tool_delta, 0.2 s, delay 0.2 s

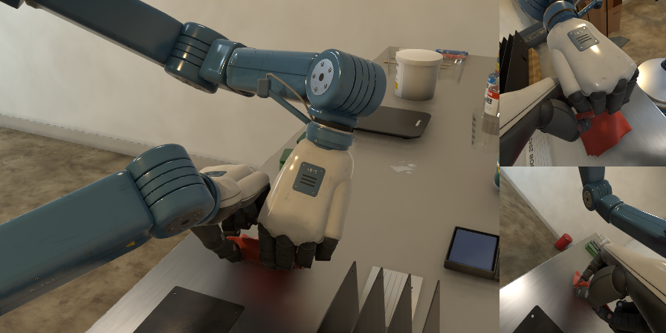R -28 497 727, 24 94 24, 20 -29 94, 0, tips 18 55 176, 23 76 177, 9 63 90, -14 61 79, -32 59 72. L 44 497 703, -6 94 35, 39 -30 87, 0, tips 23 -57 174, 25 -78 177, 10 -64 91, -14 -60 81, -31 -59 73. Camera 530, 0 44 90, 100 1 0

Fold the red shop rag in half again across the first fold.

R501494497515502498519t504483501i498520501m499499515r501496511l502497512 L500495500516498503521t498521503i496483502m499502513r500503512l501503510
